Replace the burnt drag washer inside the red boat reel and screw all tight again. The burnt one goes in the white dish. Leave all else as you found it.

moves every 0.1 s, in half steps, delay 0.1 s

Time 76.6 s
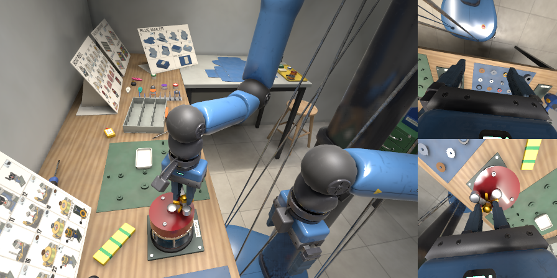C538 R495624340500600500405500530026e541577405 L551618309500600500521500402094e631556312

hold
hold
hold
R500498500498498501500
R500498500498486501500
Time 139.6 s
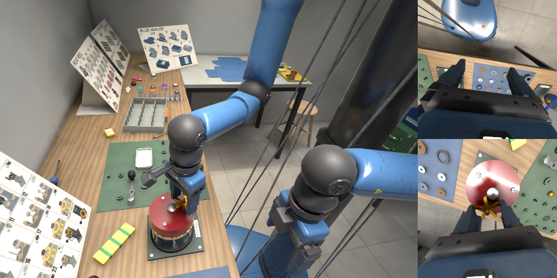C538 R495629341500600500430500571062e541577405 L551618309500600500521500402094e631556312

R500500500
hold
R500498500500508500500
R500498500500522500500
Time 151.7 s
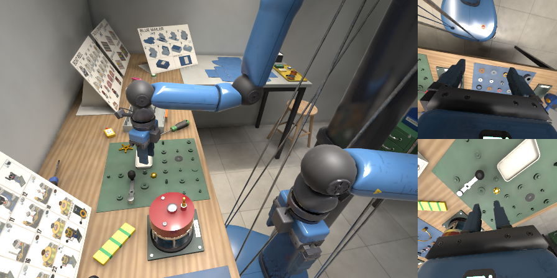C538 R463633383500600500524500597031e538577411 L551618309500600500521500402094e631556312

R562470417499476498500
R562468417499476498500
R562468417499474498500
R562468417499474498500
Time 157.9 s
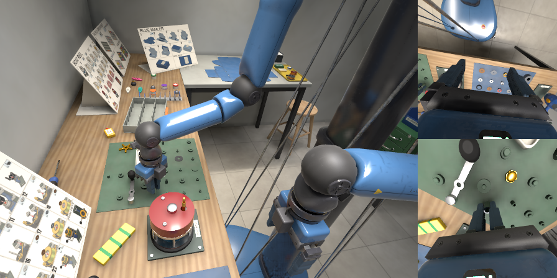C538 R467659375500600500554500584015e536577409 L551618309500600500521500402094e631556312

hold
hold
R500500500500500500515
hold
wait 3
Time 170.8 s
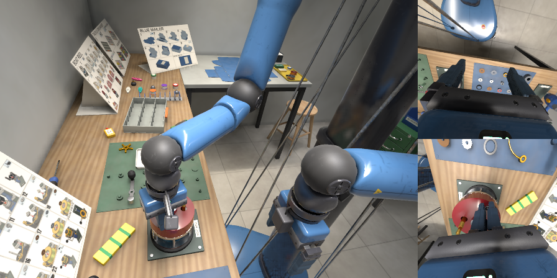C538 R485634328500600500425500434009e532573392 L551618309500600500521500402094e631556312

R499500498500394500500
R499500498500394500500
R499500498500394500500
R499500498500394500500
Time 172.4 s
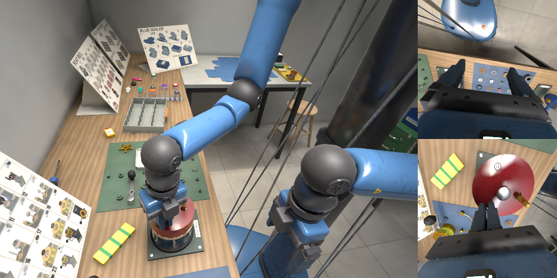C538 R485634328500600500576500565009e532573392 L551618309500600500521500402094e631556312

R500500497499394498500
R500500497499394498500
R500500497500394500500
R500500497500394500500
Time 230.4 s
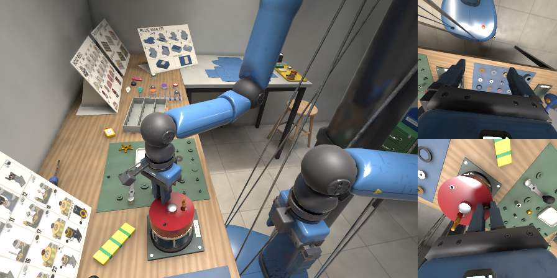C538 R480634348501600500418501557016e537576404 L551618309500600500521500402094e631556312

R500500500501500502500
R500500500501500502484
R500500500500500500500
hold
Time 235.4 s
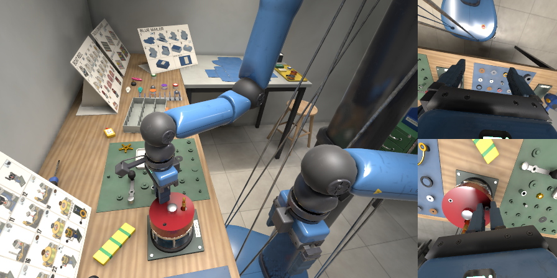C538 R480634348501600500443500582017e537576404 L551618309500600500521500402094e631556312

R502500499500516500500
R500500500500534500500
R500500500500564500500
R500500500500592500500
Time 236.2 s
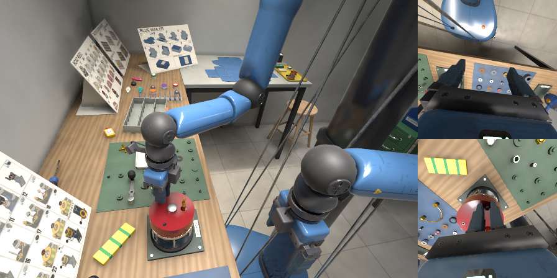C538 R480634348500600500536500593017e537577404 L551618309500600500521500402094e631556312

R500500500500606500500
R500500500500606500500
R500498500502606499500
R500498500502606499500
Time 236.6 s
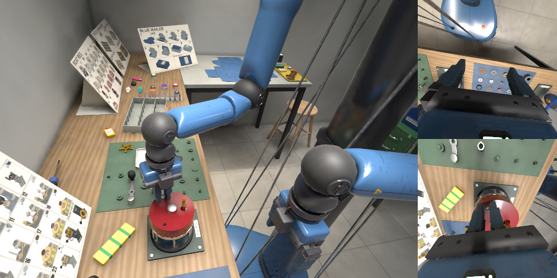C538 R480634348500600500592500538017e537577404 L551618309500600500521500402094e631556312

R500500500500606500500
R500500500500606500500
R500500500500606500500
R500500500500606500500
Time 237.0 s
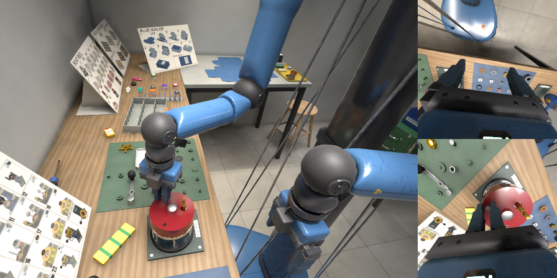C538 R480634348500600500587500450017e537576404 L551618309500600500521500402094e631556312

R500500500500604500500
R500498500500606500500
R500498500500606500500
R500500500500606500500
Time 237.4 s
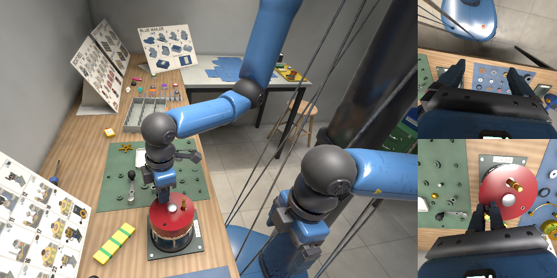C538 R480634348500600500534500406017e537576404 L551618309500600500521500402094e631556312

R500500500500606500500
R500500500500604500500
R500500500500606500500
R500500500500606500500
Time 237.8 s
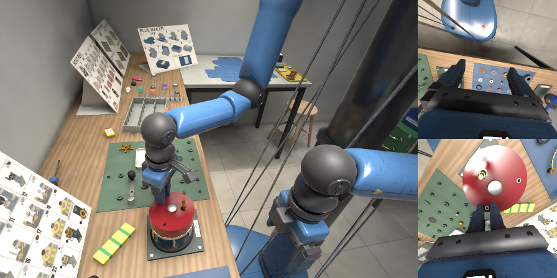C538 R480634348500600500447500415017e537576404 L551618309500600500521500402094e631556312

R500498500500606500500
R500498500500606500500
R500500500500606500500
R500500500500606500500
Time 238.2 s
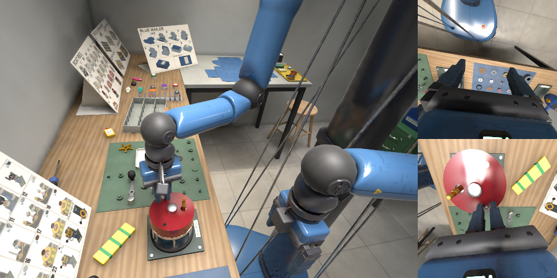C538 R480634348500600500402501480017e537576404 L551618309500600500521500402094e631556312

R500500500500604500500
R500500500500600500500
R500500500500576500500
R500500500500548500500
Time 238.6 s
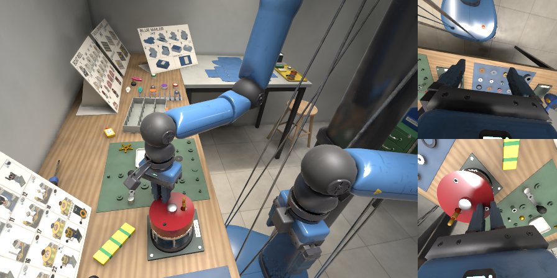C538 R480634348501600500410501544017e537576404 L551618309500600500521500402094e631556312

R500500500500524500500
hold
hold
R501498502501500502484
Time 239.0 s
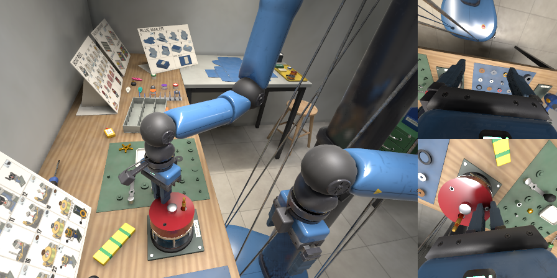C538 R480634348501600500418501558017e537576404 L551618309500600500521500402094e631556312

hold
R502500499
hold
R498500501500496500500
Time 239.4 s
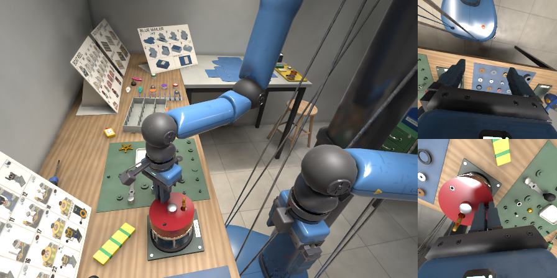C538 R480634348500600500419500558009e537576404 L551618309500600500521500402094e631556312

R498500501499484498500
R498500501500466500500
R498500501500434500500
R498500501500408500500
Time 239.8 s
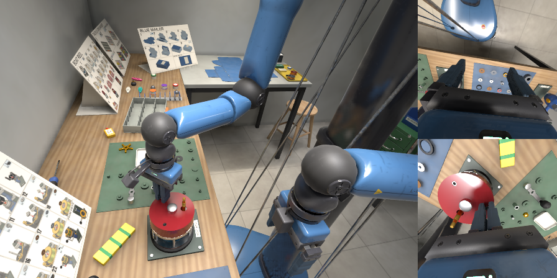C538 R480634348500600500409500541009e537576404 L551618309500600500521500402094e631556312

R498500501500398500500
R497500500500394500500
R497500500500394500500
R497500500498394501500
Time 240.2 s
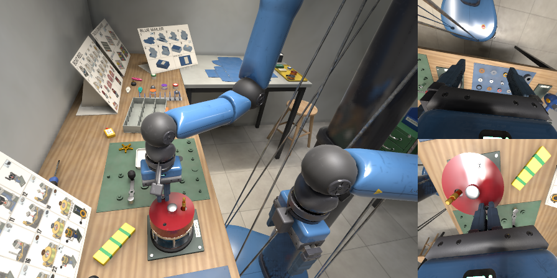C538 R480634348501600500406501465009e537576404 L551618309500600500521500402094e631556312

R497500500498394501500
R497500500500394500500
R497500500500394500500
R497500500500394500500
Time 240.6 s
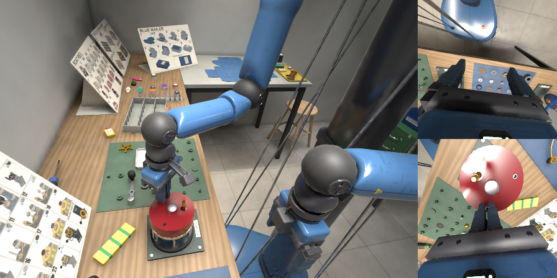C538 R480634348501600500470500404009e537576404 L551618309500600500521500402094e631556312

R497500500500394500500
R497500500498394501500
R497500500498394501500
R497500500500394500500
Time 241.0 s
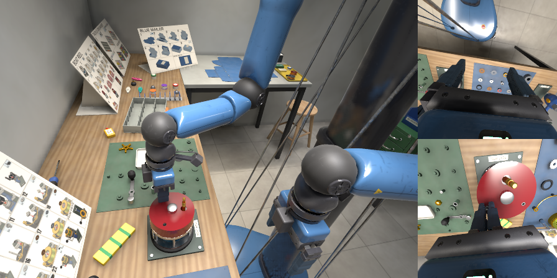C538 R480634348500600500540500408009e537576404 L551618309500600500521500402094e631556312

R497500500500394500500
R497500500498396501500
R497500500498394501500
R497500500500394500500
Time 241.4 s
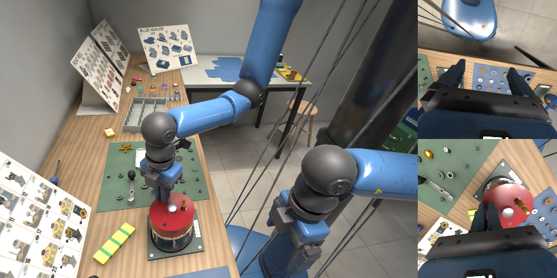C538 R480633348501600500597499475009e537577404 L551618309500600500521500402094e631556312

R497500500501394502500
R497500500500394503500
R497500500498394501500
R497500500500394500500
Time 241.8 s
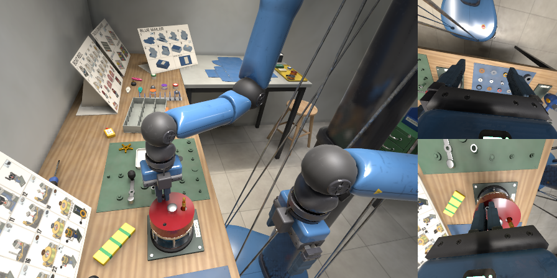C538 R480633348500600500590500544009e537576404 L551618309500600500521500402094e631556312

R497500500500394500500
R497500500498396501500
R497500500498396501500
R497500500500394500500
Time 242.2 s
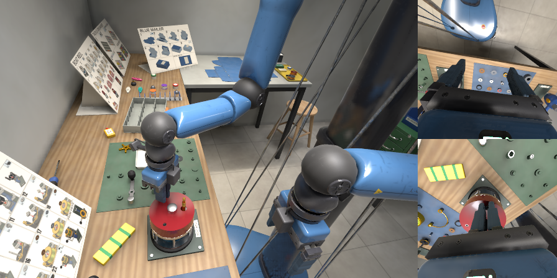C538 R480633348501600500531500595009e537576404 L551618309500600500521500402094e631556312

R497500500500394500500
R497500500498398501500
R498500501498422501500
R498500501498452501500
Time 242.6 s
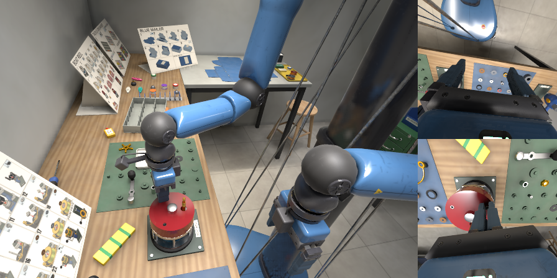C538 R480633348501600500456500590009e537576404 L551618309500600500521500402094e631556312

R498500501500478500500
hold
hold
R497500500500500500515
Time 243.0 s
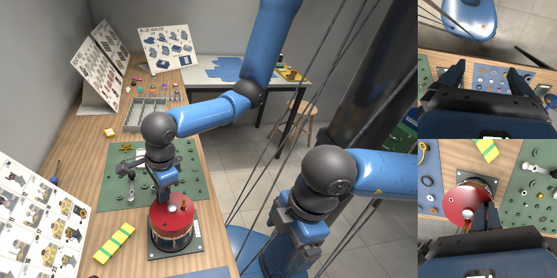C538 R480633348501600500443501582009e537576404 L551618309500600500521500402094e631556312

R497500500500500500507
hold
hold
R500500500500504500500
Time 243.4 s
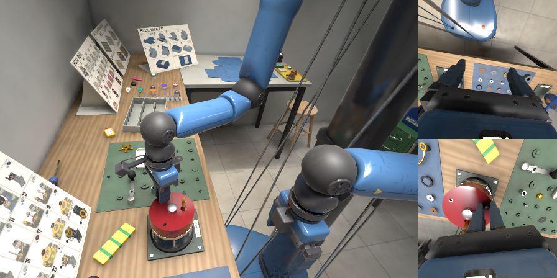C538 R480633348501600500443501582016e537576404 L551618309500600500521500402094e631556312

R503500500501516502500
R503500500501534502500
R500500500500566500500
R500500500500592500500
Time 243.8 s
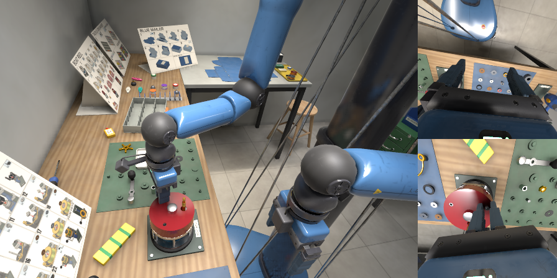C538 R480634348500600500460500592016e537576404 L551618309500600500521500402094e631556312

R500500500500602500500
R500500500500606500500
R500498500500606500500
R500498500500606500500
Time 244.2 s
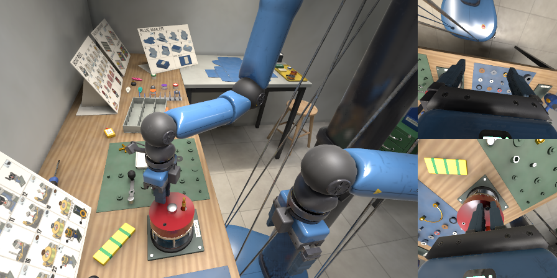C538 R480634348500600500536500593016e537576404 L551618309500600500521500402094e631556312

R500500500500606500500
R500500500500606500500
R500500500500606500500
R500500500500606500500
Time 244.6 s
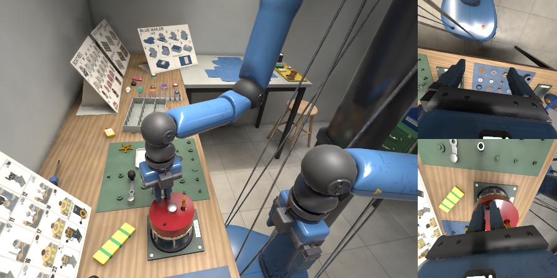C538 R480633347500600500596500529016e537576404 L551618309500600500521500402094e631556312

R500500500500606500500
R500500500500606500500
R500498500500604500500
R500498500500604500500
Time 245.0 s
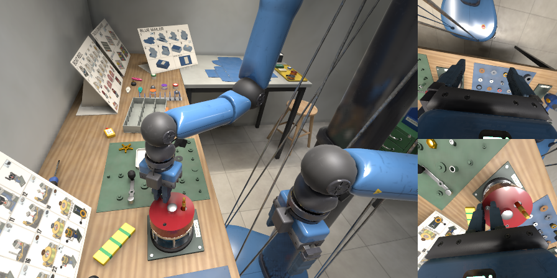C538 R480634347500600500591500459016e537576404 L551618309500600500521500402094e631556312

R500500500500606500500
R500500500500606500500
R500500500500606500500
R500500500500606500500
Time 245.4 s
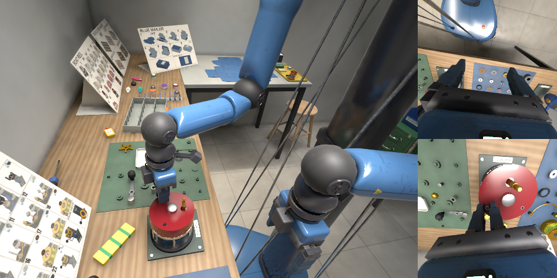C538 R480633348500600500534500406016e537576404 L551618309500600500521500402094e631556312

R500500500500606500500
R500498500500606500500
R500498500500606500500
R500500500500606500500
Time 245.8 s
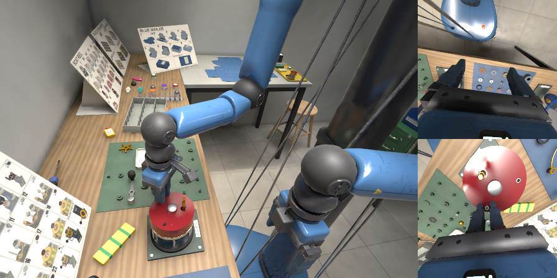C538 R480633347500600500455500410016e537576404 L551618309500600500521500402094e631556312

R501500502500606500500
R500500500500604500500
R500500500500606500500
R500500500500606500500
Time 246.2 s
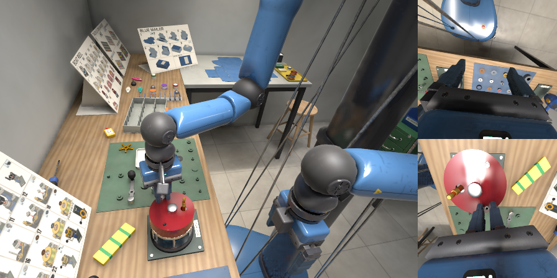C538 R480633347500600500405501470016e537576404 L551618309500600500521500402094e631556312

R500500500500606500500
R500500500500600500500
R500498500500576500500
R500498500500548500500
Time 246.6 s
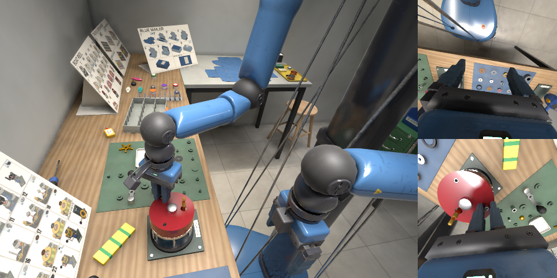C538 R480634347501600500410501544016e537576404 L551618309500600500521500402094e631556312

R501500502500524500500
hold
R500500500
R499500498501498502484
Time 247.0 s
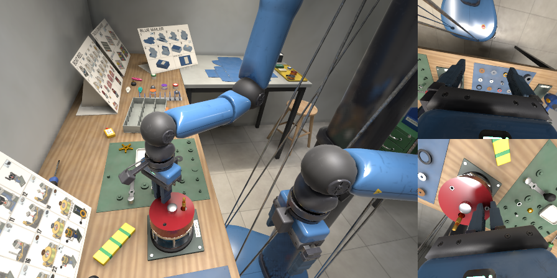C538 R480633348501600500419501558016e537576404 L551618309500600500521500402094e631556312

hold
R500500500500500500500
hold
hold
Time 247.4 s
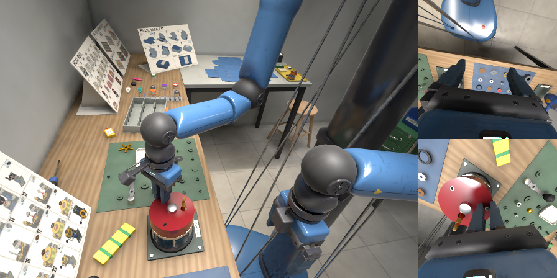C538 R480634347500600500418500558013e537576404 L551618309500600500521500402094e631556312

hold
R498498501500498500500
R498498501500484500500
R498498501500466500500
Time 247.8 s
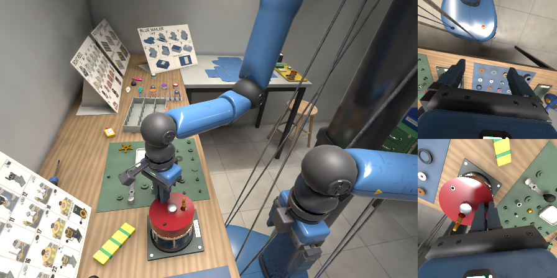C538 R480634347501600500416501554010e537576404 L551618309500600500521500402094e631556312

R498498501500436500500
R498498501498408501500
R498498501498394501500
R498498501501394502500
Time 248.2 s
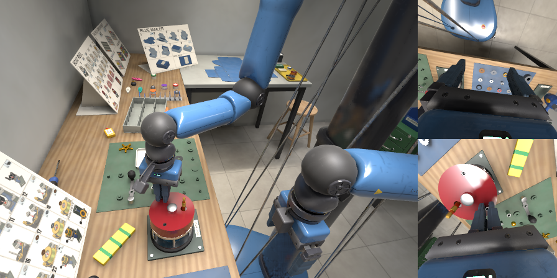C538 R480634347501600499400501505010e537576404 L551618309500600500521500402094e631556312

R498498501501394502500
R497498502500392500500
R497498502500392500500
R497498502500394500500
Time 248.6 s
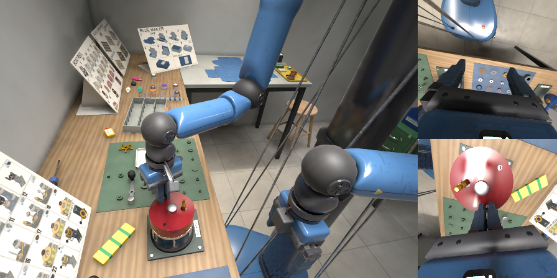C538 R481634347501600500428500431010e537576404 L551618309500600500521500402094e631556312

R496498501500394503500
R496498501500392503500
R496498501500392500500
R496498501500394500500
